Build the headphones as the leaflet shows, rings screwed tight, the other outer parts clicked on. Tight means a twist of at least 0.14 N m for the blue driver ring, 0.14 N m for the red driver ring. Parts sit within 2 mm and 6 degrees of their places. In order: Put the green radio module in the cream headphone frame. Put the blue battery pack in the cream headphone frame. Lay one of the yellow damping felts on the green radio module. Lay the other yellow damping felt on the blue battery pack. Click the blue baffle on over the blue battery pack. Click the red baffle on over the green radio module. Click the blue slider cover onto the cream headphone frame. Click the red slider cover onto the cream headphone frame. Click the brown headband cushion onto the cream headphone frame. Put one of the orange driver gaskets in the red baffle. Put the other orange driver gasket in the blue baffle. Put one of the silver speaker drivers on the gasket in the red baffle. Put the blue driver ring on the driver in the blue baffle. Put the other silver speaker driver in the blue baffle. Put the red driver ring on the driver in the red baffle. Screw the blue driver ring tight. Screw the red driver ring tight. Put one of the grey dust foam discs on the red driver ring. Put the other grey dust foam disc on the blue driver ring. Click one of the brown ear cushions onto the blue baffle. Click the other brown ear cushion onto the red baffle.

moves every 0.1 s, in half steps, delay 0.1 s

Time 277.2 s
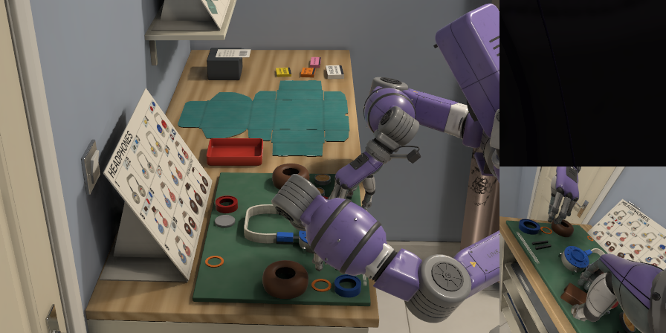C529 R555738619496600498406496468036t515521624i524572625m507573625r490540566e585704703 L534730564500600500456500410031t515476624i524430625m506430625r490459566e578711513

R499512498
R499512498
R499510498
hold
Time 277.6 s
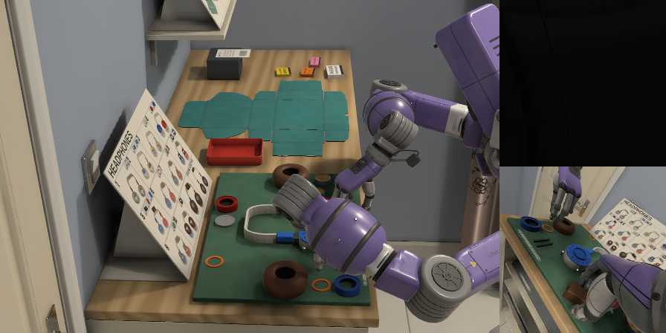C529 R555740619496600498406496467036t515521624i524572625m507573625r490540566e585706703 L534730564500600500456500410031t515476624i524430625m506430625r490459566e578711513

R500500500
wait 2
Rt500505500i500496500m500496500
Ri500495500m500495500
Rt500505500i500495500m500495500
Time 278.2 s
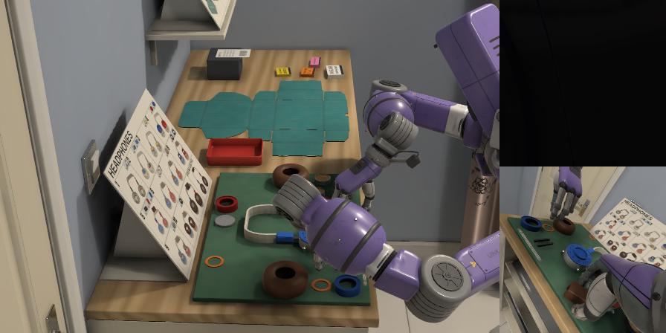C529 R555741619496600498406496467033t515523624i524570625m507571625r490540566e585706703 L534730564500600500456500410031t515476624i524430625m506430625r490459566e578711513

Rt500504500i500495500m500495500
Rt500504500i500495500m500495500
Rt500504500i500495500m500495500
Rt500499500i500499500m500498500
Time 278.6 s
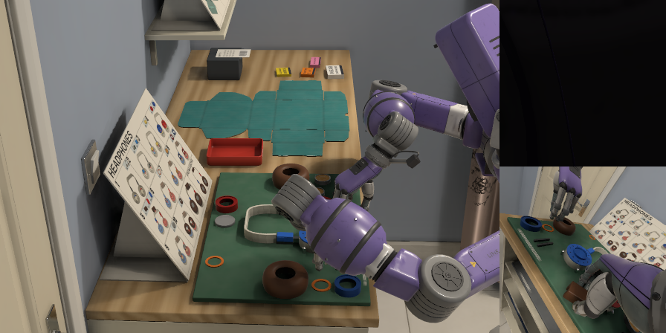C529 R554741619496600498406496467023t515527625i524565626m507565625r490540566e585706703 L534730564500600500456500410031t515476624i524430625m506430625r490459566e578711513

Rt500506499i499497499m500498499r500500499
Rt501513496i499495498m499495497r500500497
Rt502519495i499492498m499493497
Ri499492498r500500497
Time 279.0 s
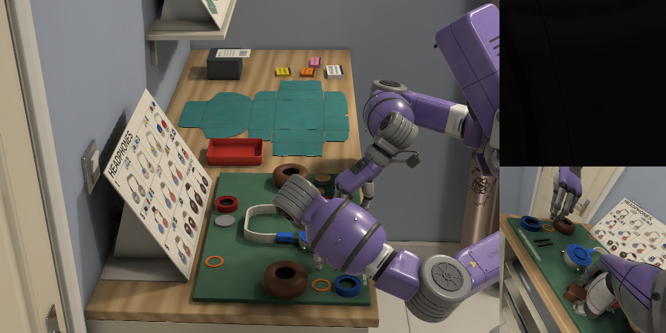C529 R554741619496600498406496467020t515528624i524564625m506564625r490540564e585706703 L534730564500600500456500410031t515476624i524430625m506430625r490459566e578711513

Ri499491497m500492497r500500497
Rt501516495
Rr500500497
hold
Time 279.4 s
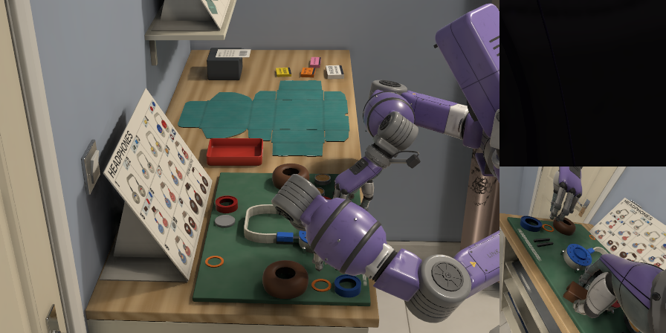C529 R555741619496600498406496467020t515529624i524564625m506564625r490541561e585706703 L534730564500600500456500410031t515476624i524430625m506430625r490459566e578711513

Rr500501497
hold
R500496500
R500488500t502517495r500501498
R496478501
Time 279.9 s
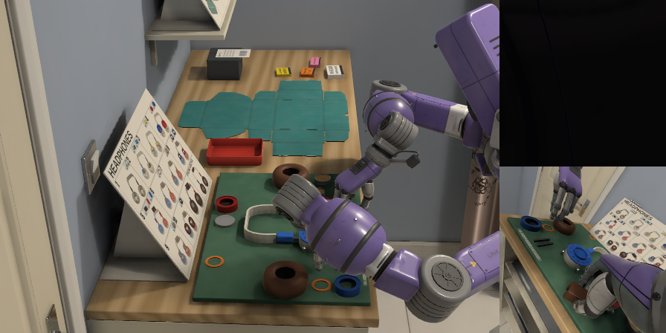C529 R555740619496600498406496467020t515529624i524563625m507564625r490541558e585706703 L534730564500600500456500410031t515476624i524430625m506430625r490459566e578711513

R492470501e501476497
R485466501500502500500
R477470499500506500500
R468476500500508500500
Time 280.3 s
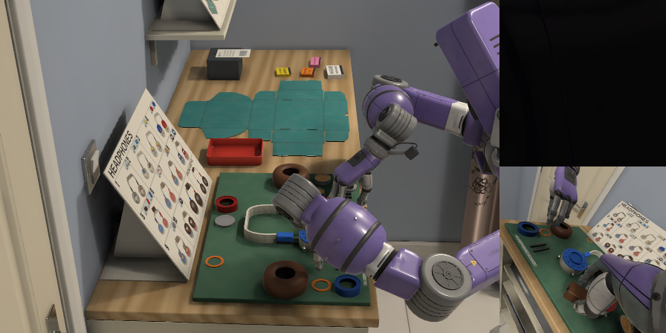C529 R553735619496600498406495467020t515529624i524563625m507564625r490542556e585702703 L534730564500600500455500410031t515476624i524430625m506430625r490459566e578710513

R460478499500508500500
R453484499500510500500
R449490498501510502500
R444494498501512502500
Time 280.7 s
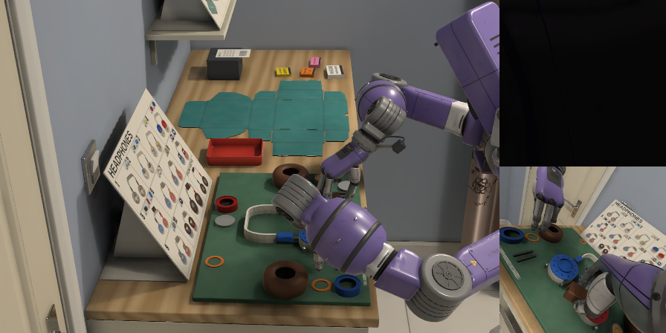C529 R545730619496600498404496473020t515529624i524563625m507564625r490542556e583700700 L534730564500600500456500410031t515476624i524430625m506430625r490459566e578710513

R444498496500512500500
R441498494500512500500
R439498495501512502500e485494473
R440498497501512502500
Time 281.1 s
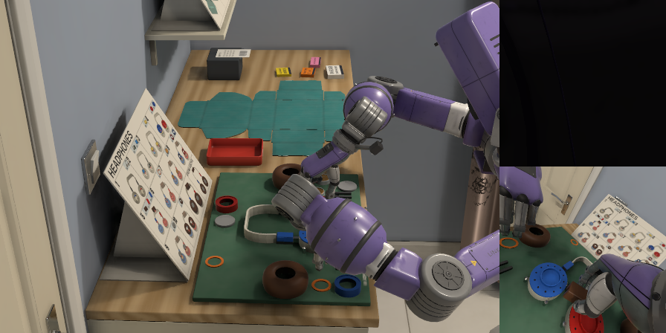C529 R533729618496600499402496481020t515529624i524563625m507564625r490542556e580700695 L534730564500600500456500410031t515476624i524430625m506430625r490459566e578710513

R440496497498512501500
R439494495499512503500
R442502496501512502500
R442504496501510502500
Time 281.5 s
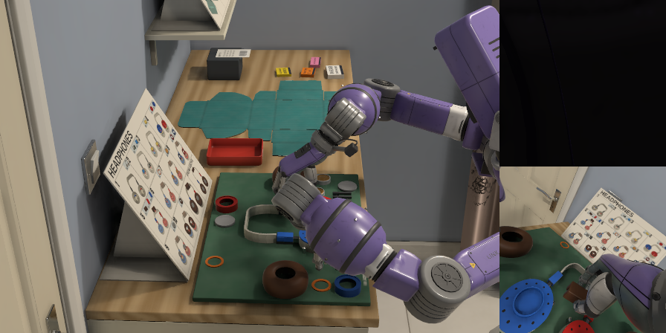C529 R520729618496600499401496490020t515529624i524563625m507564625r490542556e577699688 L534730564500600500456500410031t515476624i524430625m506430625r490459566e578711513

R444502496500510500500e489494468
R446502495500510500500
R448504496501512502500
R449512500501510502500
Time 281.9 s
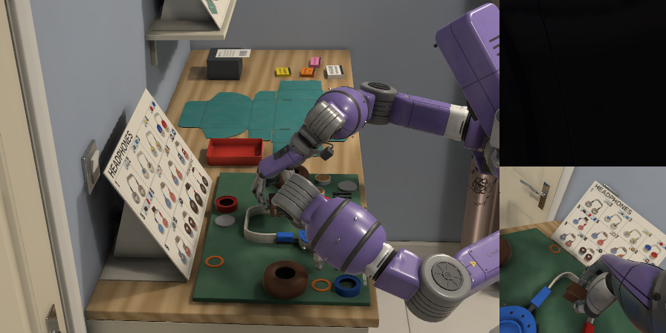C529 R509729617496600499400496497020t515529624i524563625m507564625r490542556e574698681 L534730564500600500455500410031t515476624i524430625m506430625r490459566e578710513

R452508501499510503500
R459508503499508503500
R465508501501506502500
R469510502500506500500
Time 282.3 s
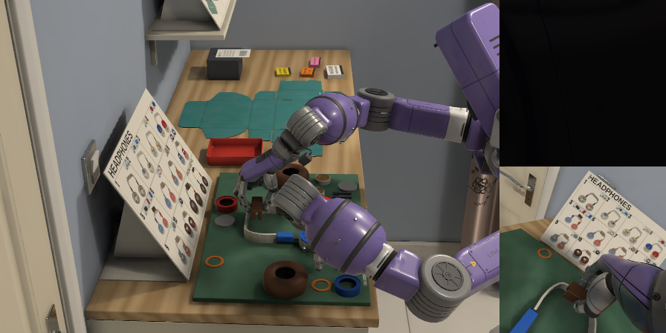C529 R499731617496600500400496504020t515529624i524563625m507564625r490542556e572700675 L534730564500600500456500410031t515476624i524430625m506430625r490459566e578711513

R477514501
R484514501
R492508501501500502500
hold
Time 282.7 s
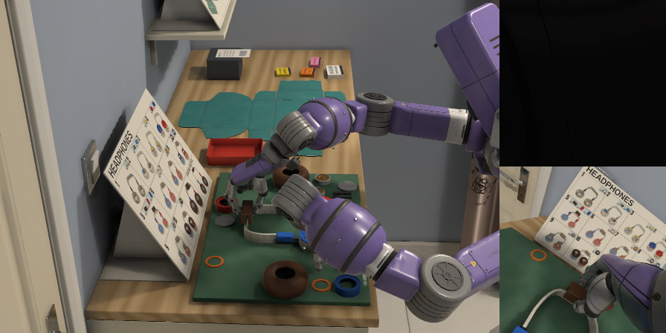C529 R494734617496600500400496507020t515529624i524563625m507564625r490542556e571701671 L534730564500600500456500410031t515476624i524430625m506430625r490459566e578711513

hold
hold
hold
R501502502500502500500
R501504504
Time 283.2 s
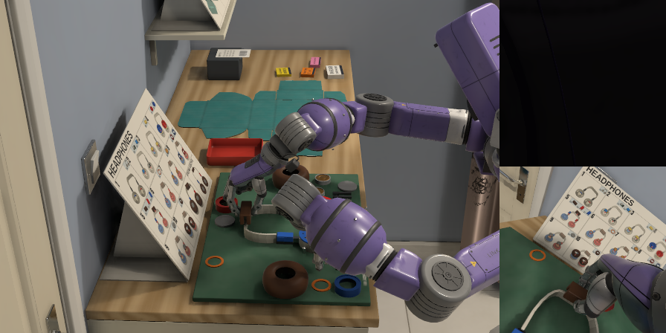C529 R493734618495600500400495507020t515529624i524563625m507564625r490542556e571701671 L534730564500600500456500410031t515476624i524430625m506430625r490459566e578711513

R501504502500502500500
hold
hold
hold
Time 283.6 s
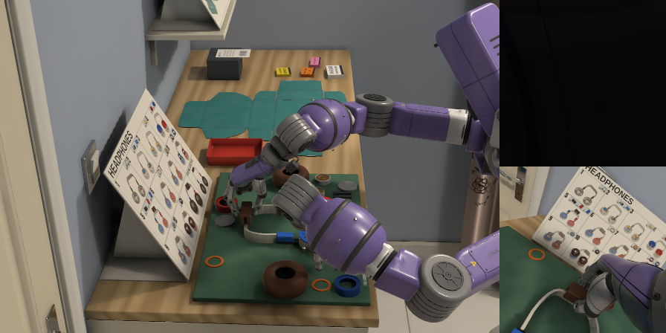C529 R493735618495600500400495508020t515529624i524563625m507564625r490542556e571701671 L534730564500600500456500410031t515476624i524430625m506430625r490459566e578711513

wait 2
R500502500
hold
R500504500
R500506500
R498508501
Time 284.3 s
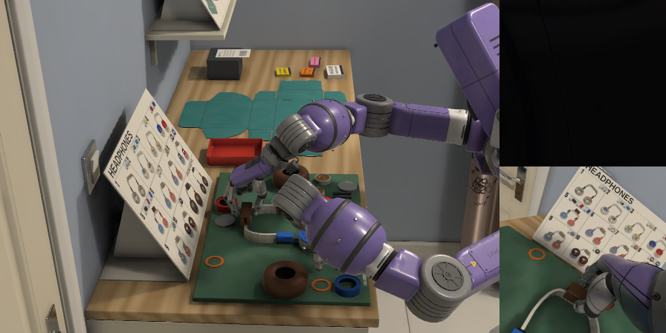C529 R493735618495600500400495508020t515529624i524563625m507564625r490542556e571702671 L534730564500600500456500410031t515476624i524430625m506430625r490459566e578711513

R498506501
R500506500
R502506499
R500508500
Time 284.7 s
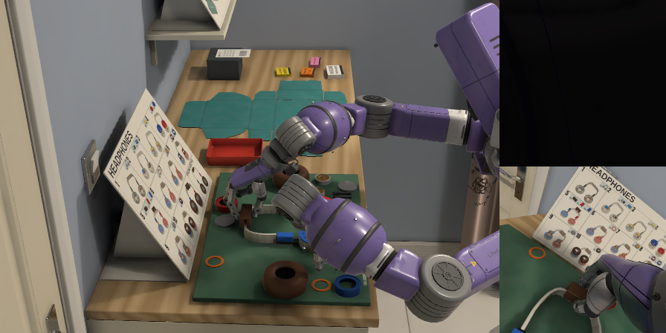C529 R493736618495600500400495508020t515529624i524563625m507564625r490542556e571702671 L534730564500600500456500410031t515476624i524430625m506430625r490459566e578711513

R500508500
R501508502
R501506502e501496504
R500506500t503517495r500501500
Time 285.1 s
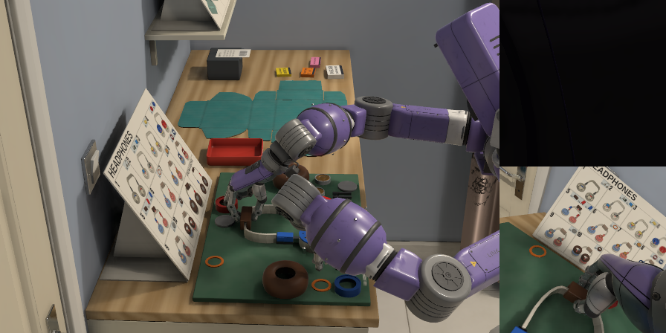C529 R493738618495600500400495508020t515529624i524563625m507564625r490542556e571703671 L534730564500600500456500410031t515476624i524430625m506430625r490459566e578711513

R499506498
R499510498
R500508500
R500508500
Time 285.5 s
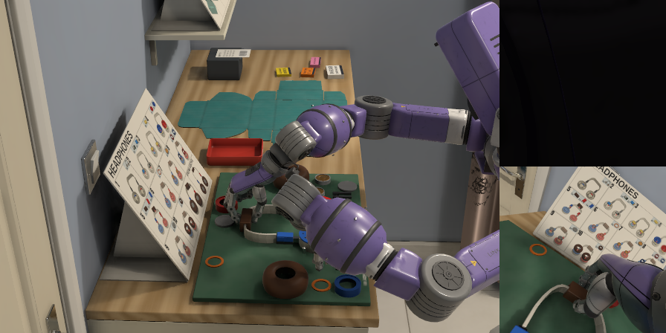C529 R493740618495600500400495508020t516529624i524563625m507564625r490543556e571703672 L534730564500600500456500410031t515476624i524430625m506430625r490459566e578710513

R500506500
R500508500
R500500500
hold
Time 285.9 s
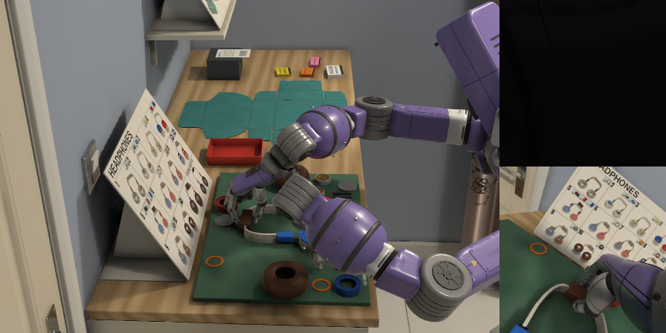C529 R493740618495600500400495508020t516529624i524563625m507564625r490543556e571704672 L534730564500600500456500410031t515476624i524430625m506430625r490459566e578710513

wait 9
R500502500
R500504500
Rt501517495m499493498
R500504500
hold
hold
hold
R500500500
R502496499
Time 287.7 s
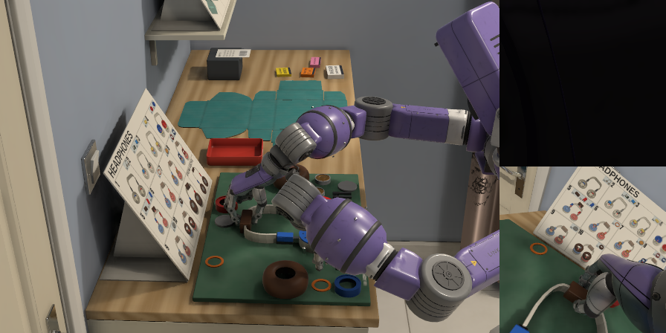C529 R493740618495600500400495508020t516529624i524564625m506564625r490543556e571704672 L534730564500600500456500410031t515476624i524430625m506430625r490459566e578710513

hold
R500496500
hold
R500498500
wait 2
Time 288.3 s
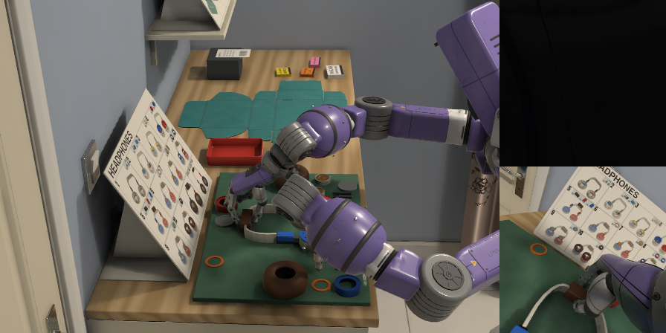C529 R493740618495600500400495508020t515529624i524564625m506564625r490543556e571704672 L534730564500600500456500410031t515476624i524430625m506430625r490459566e578710513

hold
Rt500509498i499496499m500496499
R502502499t500499500i500499500m500499500
Ri500501500m500501500
Rt500498500i500502500m500502500
Rt500498500i500502500m500502500
Rt500497500i500503500m500503500
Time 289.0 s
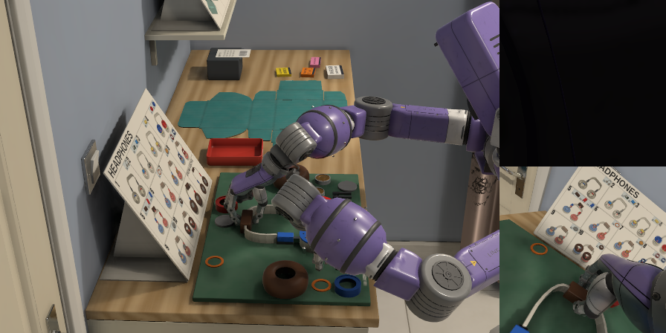C529 R494740618495600500400495508024t515527624i524566625m506566626r490543556e571704672 L534730564500600500456500410031t515476624i524430625m506430625r490459566e578710513

Rt500494500i500506500m500507500r500498504
Rr500499505
Rr500499505
Rr500499505
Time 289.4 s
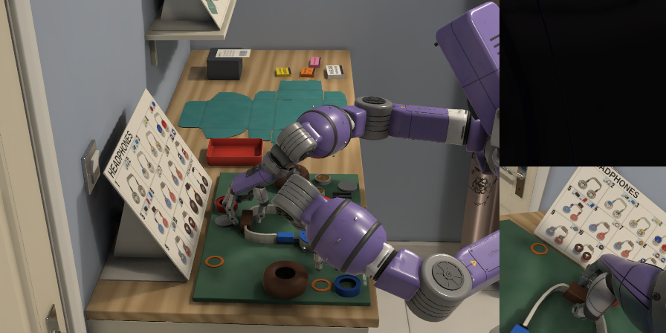C529 R494740618495600500400495508036t515521624i524572625m506573626r490542560e571704672 L534730564500600500456500410031t515476624i524430625m506430625r490459566e578710513

Ri500501500r500499505 Lt500501500
Rr500499504 Lt500505501i499493502m500505497
Lt500516502i497481503m499517485
Lt500528501i495473501m499525467
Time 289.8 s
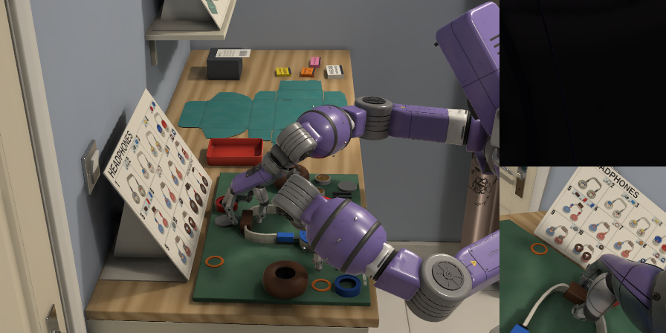C529 R494740618495600500400495508037t515521624i524573625m506573626r490541565e571704672 L534730564500600500456500410034t515478625i524427626m506433623r490459566e578710513

Lt500530498i495472497m500520458
Lt500522497i494482496m501508469
Lm501500483
Lm501500492
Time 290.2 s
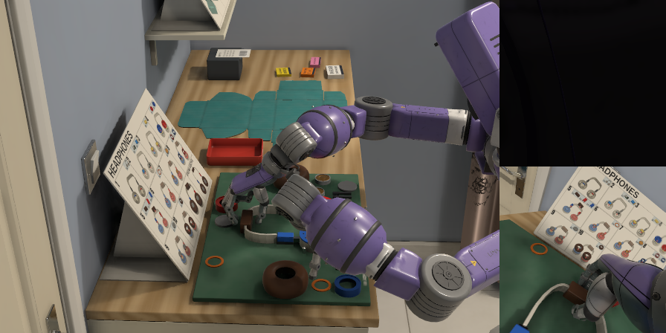C529 R494740618495600500400495508037t515520624i524573625m506573626r490540566e571704672 L534730564500600500456500410070t515510624i517396624m506456580r490459566e578710513

Lm500501496
R500498500 Lt500497501i499503501
R498490501 L500502500t500492501i499508501
R499478503 Lt500486501i500512501
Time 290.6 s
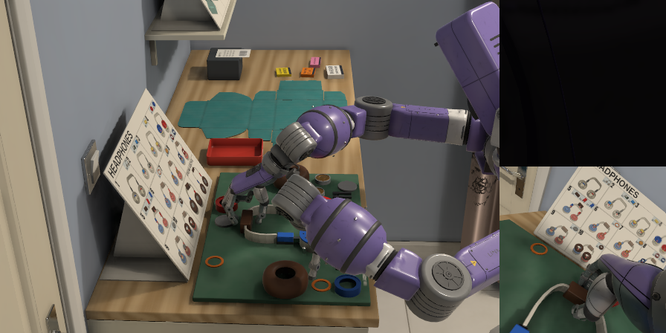C529 R494740618495600500400495508037t515520624i524573625m506573626r490540566e571704672 L534730564500600500456500410070t515511623i515396624m506456575r490459566e578710513

R501472504500498500500 L499504498501500502500t500487500i500512500
R504470507500496500500 L499506498t500489495i500512492
R510474516500492500500 L501506497501502502500t500489489i500513485
R514478523500490500500 L501506497t501489488i500509490
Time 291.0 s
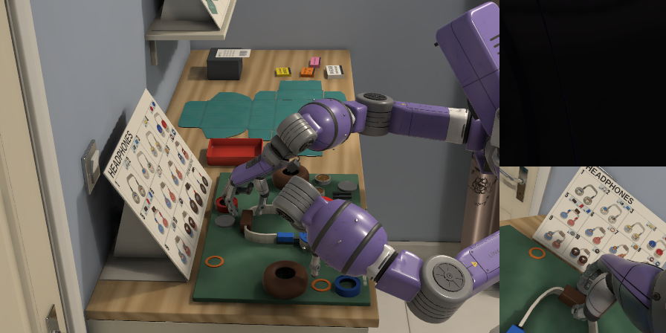C529 R494734619495600500400495506037t515520624i524573625m506573626r490540566e571701672 L534731564499600500455500410044t515494622i515414621m506456575r490459566e579711513

R516484528500488500500 L500506500t500493498i500501502m500500499r500500499
R519486532500486500500 L500508500501502502500t500500497i500500497r500501500
R520488533499484498500 L500508500t499499496i500500498
R521488537499484498500 L499508498501502502500t500495494i501505496m500500498r500500499
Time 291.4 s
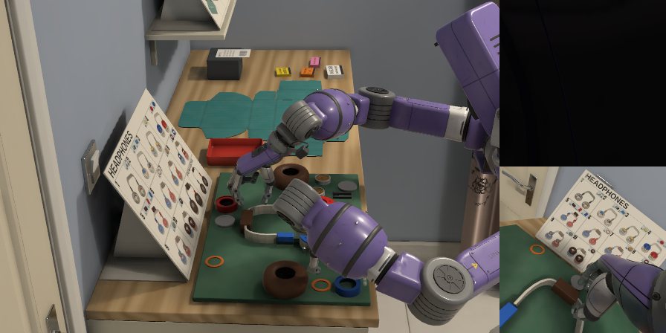C529 R498731625495600499400495497037t515520624i524573625m506573626r490541566e573701680 L534733563498600501454500411034t515487615i515420614m506456574r490460566e579711512

R522488539500484500500e522496552 L500508500t500500496i500500497m500500501r500499500
R522488541500484500500 L500508500503500501500t500501501i500501499m500500501
R525490544500482500500 L499508498503502503500t500498501i500503499m500500499r500500499
R525494544499482498500 L499508498t500500501i500499500m501500500r500501500
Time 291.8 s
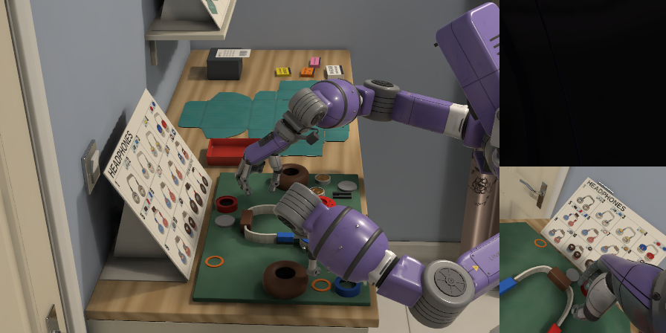C529 R502728633495600499401495485037t515520624i524573625m506573626r490540566e578700690 L534734563497600502454500411032t515486611i515421611m506456574r490459566e580713512

R528498546499482498500 L499510498501502502500t500497499i500503499m500500499r500500499
R530500547500480500500 L499510498t501494498i501505498m500500497r500500497
R530500547500480500500 L499510498501502502500i501507498
R529498547499482498500 L500510500501502504500t500503500i500497500m500500502r500500502
